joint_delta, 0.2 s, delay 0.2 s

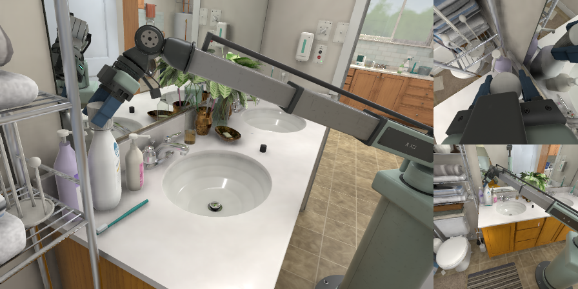R joints 10 106 278 278 20 -71 -31, 1184 -117 245, 60 23 -76, 36 -93 0, 56. Camera 1122 523 480, -33 -84 -43, -94 32 11

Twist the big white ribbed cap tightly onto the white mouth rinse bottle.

R459498491491248553892490
